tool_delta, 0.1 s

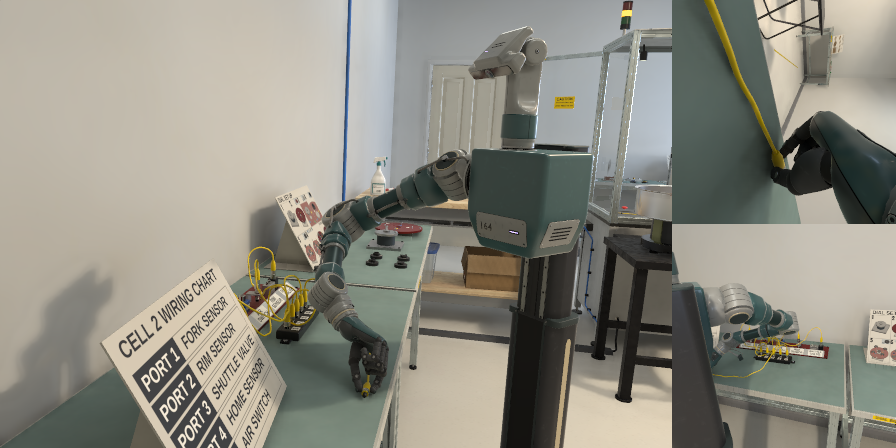R 76 521 1016, -11 71 -70, 99 0 -16, 3, tips 15 34 125, 16 61 126, 7 44 74, -10 40 66, -22 39 60. Base. Camera 535, 1 18 98, 100 -3 0

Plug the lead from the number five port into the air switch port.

R500500500500500500497t501511496i501489496m500500499r500500499l501500499 B500500500
